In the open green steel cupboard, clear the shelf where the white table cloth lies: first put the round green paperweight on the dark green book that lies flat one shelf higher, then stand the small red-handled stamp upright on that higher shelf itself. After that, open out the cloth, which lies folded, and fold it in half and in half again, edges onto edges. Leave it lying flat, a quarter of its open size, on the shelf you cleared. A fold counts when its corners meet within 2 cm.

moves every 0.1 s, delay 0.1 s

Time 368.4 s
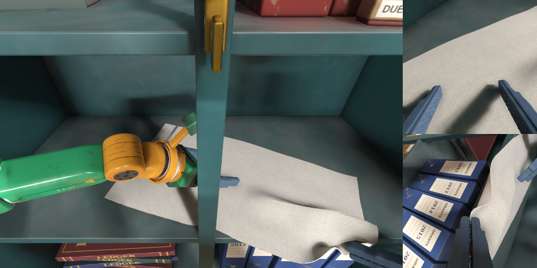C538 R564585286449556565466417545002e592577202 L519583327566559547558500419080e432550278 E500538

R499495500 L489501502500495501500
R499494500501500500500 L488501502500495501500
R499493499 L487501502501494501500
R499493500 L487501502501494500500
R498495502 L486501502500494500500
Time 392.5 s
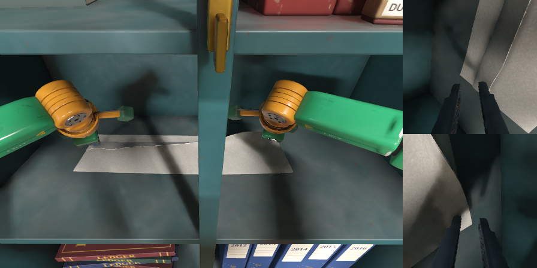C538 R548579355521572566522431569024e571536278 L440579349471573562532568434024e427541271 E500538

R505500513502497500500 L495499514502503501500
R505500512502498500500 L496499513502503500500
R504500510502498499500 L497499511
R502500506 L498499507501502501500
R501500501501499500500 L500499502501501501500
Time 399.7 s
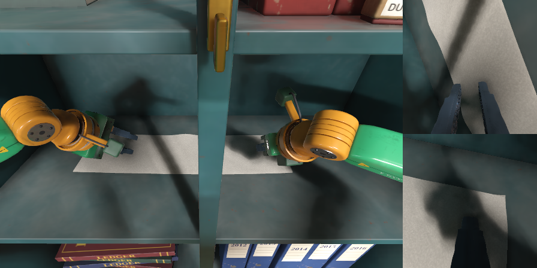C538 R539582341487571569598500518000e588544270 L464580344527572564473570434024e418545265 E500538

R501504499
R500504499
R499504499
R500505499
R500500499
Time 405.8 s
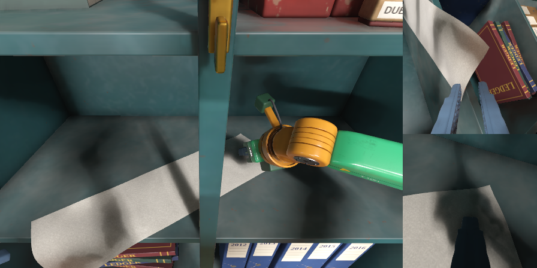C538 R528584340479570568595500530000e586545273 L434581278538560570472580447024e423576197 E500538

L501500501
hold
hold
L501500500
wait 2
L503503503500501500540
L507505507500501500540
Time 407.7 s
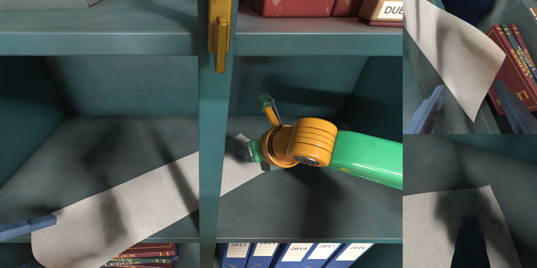C538 R528584340479570568595500530000e586545273 L442584288542560568468580449070e417573202 E500538

R501503500
hold
R501502500 L500500500
hold
R501503500
hold
R501502500
hold
L500500499500500500460
L501500499500500500460
L501500500500500500460
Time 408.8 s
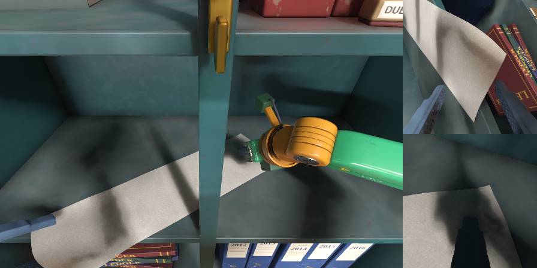C538 R528584340479570568595500530000e586545273 L442584287542560568468580449070e418573202 E500538

L501500500500500500465
R501503500
hold
L500500500
hold
R501502500
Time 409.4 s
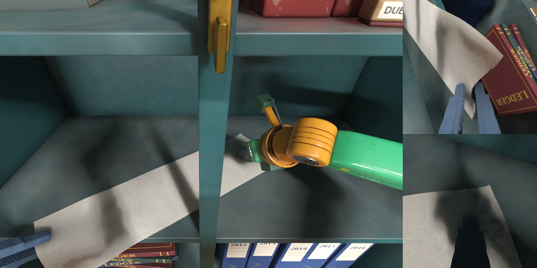C538 R528584340479570568595500530000e586545273 L442584288542560568468580449014e418573202 E500538

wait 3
L501500500500500500487
hold
hold
R500503500
hold
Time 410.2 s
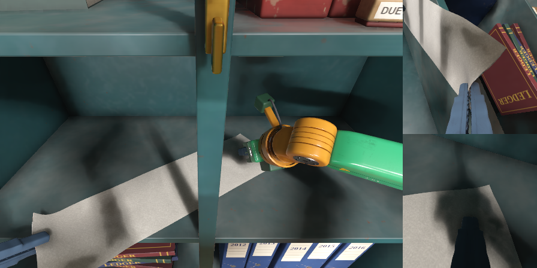C538 R528584340478570568595500530000e585545274 L442583288542559569468581450003e417573203 E500538

hold
hold
hold
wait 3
L502499501498501500500
L506492504498502500500
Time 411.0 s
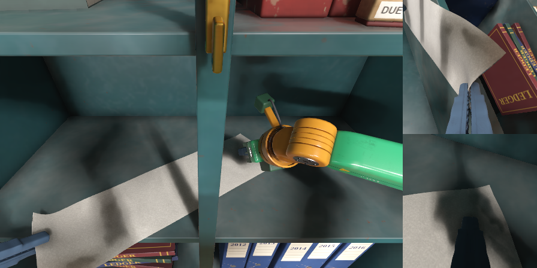C538 R528584340478570568595500530000e585545274 L442583288542559569469581450003e418573202 E500538

L510483508500503499500e487494517
R501502500 L514477510503504498500
L518474512504505497500
L522473514505506496500
L525474517506506496500
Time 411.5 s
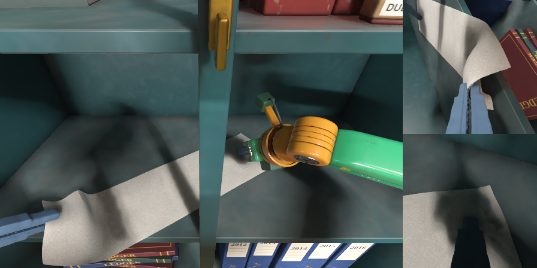C538 R528584340479570568595500530000e586545273 L450572293549556567467583454003e411568211 E500538

R502501500500499500500 L527475518506507496500
R506494498503498501500 L528477520506507495500
R511485496507496502500 L529480520506507495500
R519479492510494504500 L530482519506507495500
R525478488512493505500 L530484519506507495500
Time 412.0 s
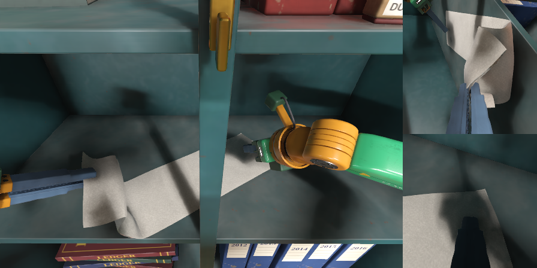C538 R532579338474565572594499535000e589545269 L465560303562547563468588465003e406559225 E500538

R528480486514492505500 L531486521506507496500
R529484484514491506500 L531488522505506496500
R528487482514490506500 L530490521504505496500
R526488479514490506500 L530491521504505496500
R523491478512491507500 L530493521504505497500
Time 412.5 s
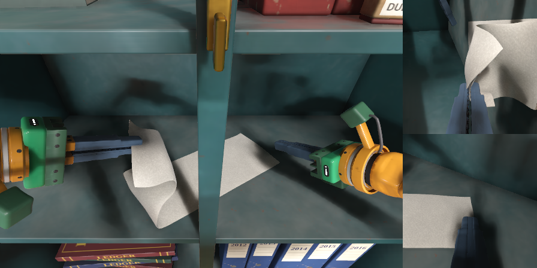C538 R546570330454540579587500550000e604552245 L482554315573538557471593475003e407549242 E500538

R520493479511491507500 L530495522504505497500e513487530
R516494481510492506500 L530497522503504497500e515488529
R513495484508494505500 L529498521502504498500e518490529
R509496487506496505500 L528499520502503499500
R506497490505497504500 L528500520502503500500
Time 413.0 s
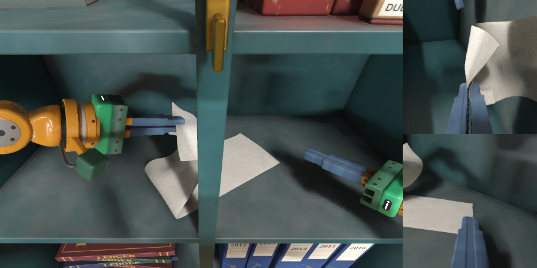C538 R556566321441519579580500560000e606557225 L499552327580533550473594481003e415542259 E500538

R502498494 L525501518501502500500
L521502516501501500500
R499499499500499500500 L517502513501501500500
L515501510501501500500
L512501508
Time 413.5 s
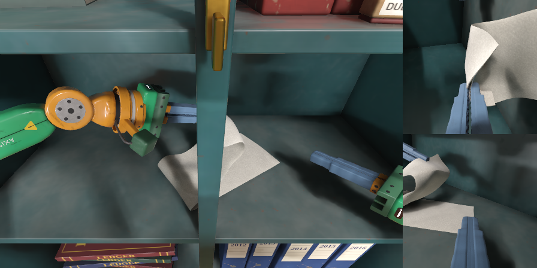C538 R557565319439515578579500561000e605560222 L512553335582533547472594482003e426541271 E500538

R499500499 L508501506501500500500
hold
hold
L499499499
hold
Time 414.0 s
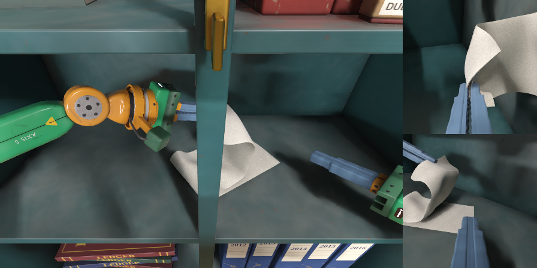C538 R557565319439515578579500562000e605560222 L516553338582533547472594483003e430541274 E500538

hold
hold
L498500499
R498499499 L497500499
hold
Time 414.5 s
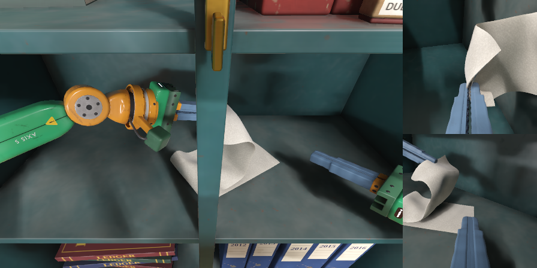C538 R557565319439515578579500562000e605560222 L515553338582533547472594483003e430541274 E500538

hold
R499500499
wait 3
L493497495501500499500
L487494491
L481492487501499498500
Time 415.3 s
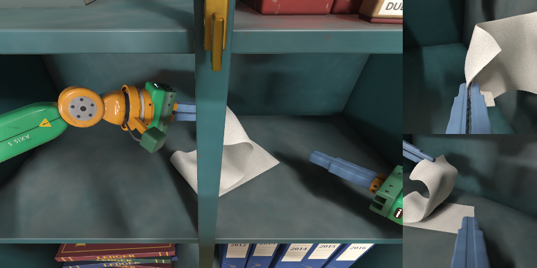C538 R557565319439515578579500562000e605560222 L514553337582532547472595483003e428541273 E500538

L476491484502499497500
L473490482502498497500
L473491481501498498500
L474493481501498498500
L474494480501497498500
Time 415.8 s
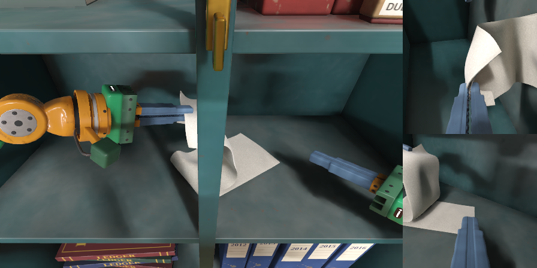C538 R557565319439515578579500562000e605560222 L501548329581528551476596485003e417543263 E500538

L474495479501497498500
L474496478501497499500
L474497477500497499500
L475499477500497499500
L476500478500497500500
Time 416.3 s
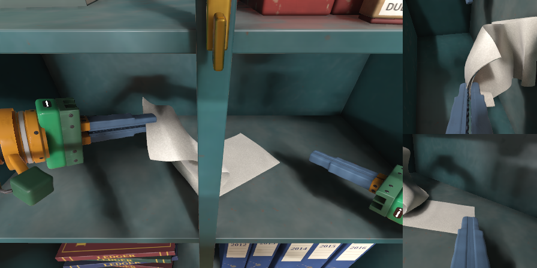C538 R557565319439515578579500562000e605560222 L485546317578524558480597486003e408548247 E500538

L477501479500498500500
L479502480500498500500
L482502483
L487501487499499500500
L491501491
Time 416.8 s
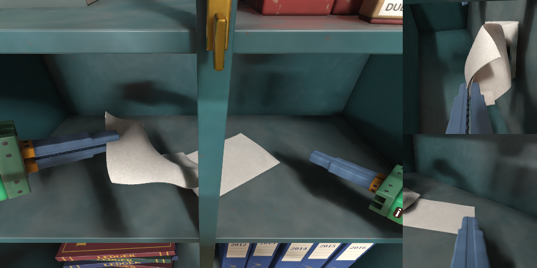C538 R557565319439515578579500562000e605560222 L474546307575524562481597485003e405554232 E500538

L495501495
hold
hold
hold
hold
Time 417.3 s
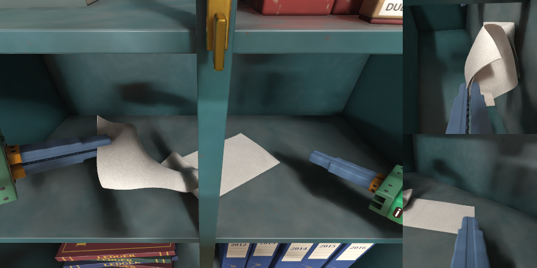C538 R557565319439515578579500562000e605560222 L472547306575525562481597484003e405556229 E500538

hold
L500500498
hold
hold
hold
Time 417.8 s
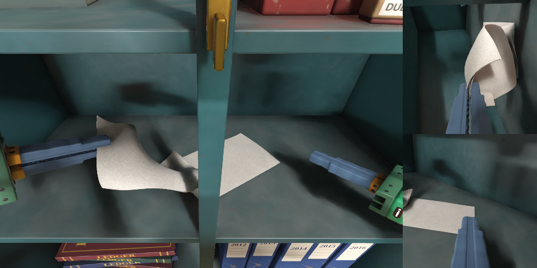C538 R557565319439515578579500562000e605560222 L472547305575525562481597484003e405556228 E500538

L494498495501499499500
L488497491501498499500
L482496486501497499500e503512484
L478496484501497498500e504516482
L478497485501497498500
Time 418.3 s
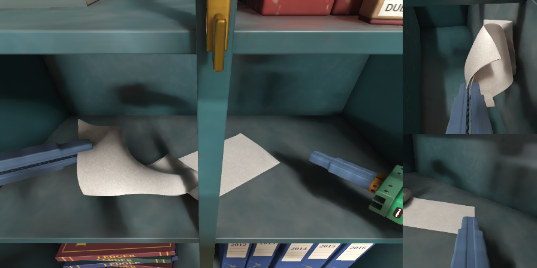C538 R557565319439515578579500562000e605560222 L466546301573523565483597485003e406559223 E500538

L481498487501498499500
L485499489501498499500
L489499492
hold
L498500499
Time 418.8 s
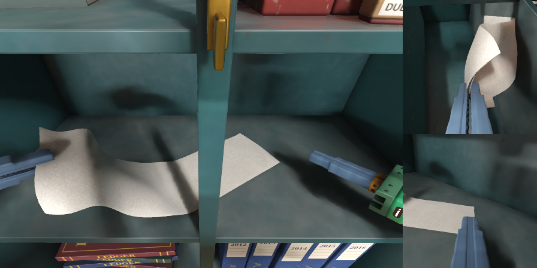C538 R557565319439515578579500562000e605560223 L457545296571520568485598486003e409565216 E500538

hold
L500500499
hold
hold
hold
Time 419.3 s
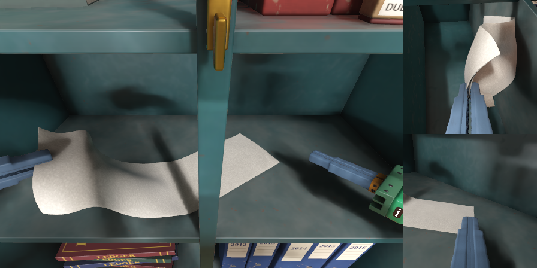C538 R557565319439515578579500562000e605560223 L457545296571520568485598486003e409565216 E500538

hold
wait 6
L507500503500501500500
L514500508500502500500
L520500512499503501500
L525501515499504501500
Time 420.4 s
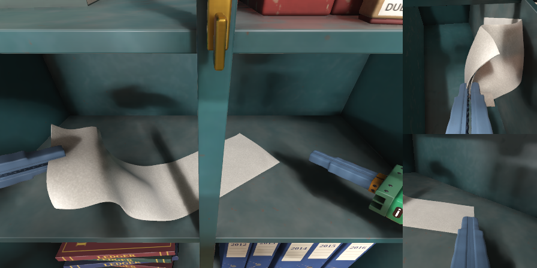C538 R557565319439515578579500562000e605560223 L461545298572521566484598485003e408563218 E500538

L527502517499505501500
L527502517499505502500
L526503517499505502500
L526505517499505502500
L526506517499505503500
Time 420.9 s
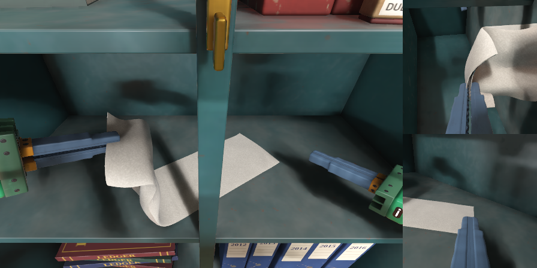C538 R557565319439515578579500561000e605560222 L476547308578526557479596484003e405554233 E500538

L525507517499505503500
L525509517498505503500
L524511517498505505500
L523512517498505505500e514486530
L523513517497504505500
